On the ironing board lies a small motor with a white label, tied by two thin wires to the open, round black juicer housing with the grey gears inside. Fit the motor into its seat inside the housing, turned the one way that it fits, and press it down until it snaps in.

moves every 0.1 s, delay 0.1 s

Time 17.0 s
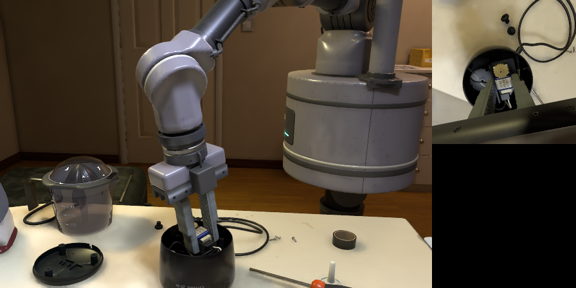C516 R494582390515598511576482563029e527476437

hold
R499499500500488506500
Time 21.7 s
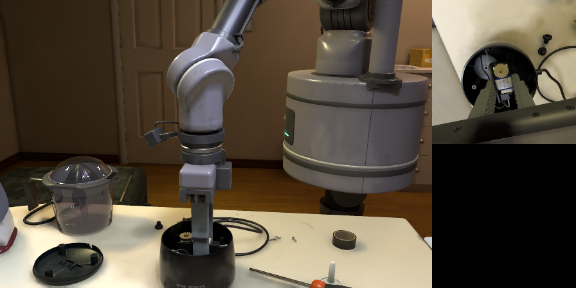C516 R494585390501600501513499599029e529464438

hold
R500498500
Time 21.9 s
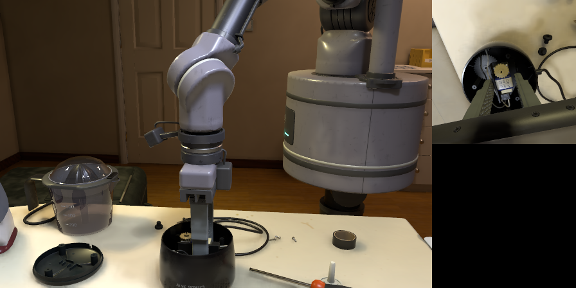C516 R494585390501600501513499599039e530464438

R500486500
R500473500500500500522
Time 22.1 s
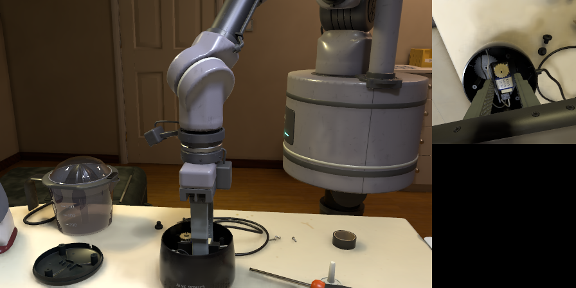C516 R494584390501600501513499599038e530463438

R500461500
R500455500
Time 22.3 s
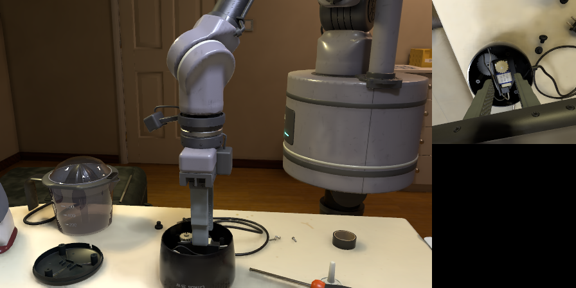C516 R494576390501600500513500599038e530459439

R500458501
R500467500
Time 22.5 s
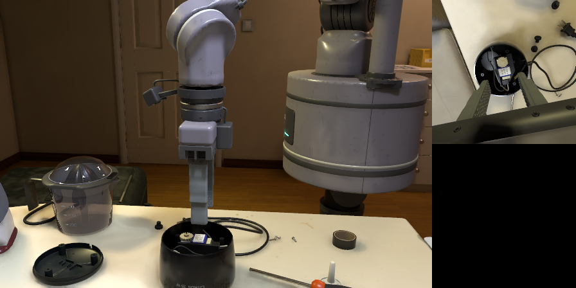C516 R494566390500600500513500599060e532452441

R500482500
R500494500
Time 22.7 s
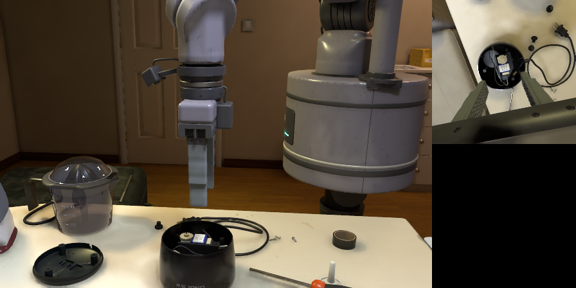C516 R494560390500600500513500599060e533447442

hold
hold
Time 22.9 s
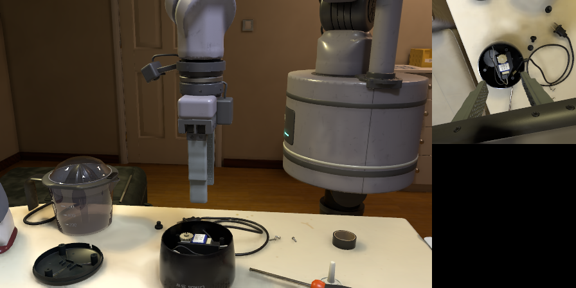C516 R494559390501600500513499599060e533446443

hold
hold
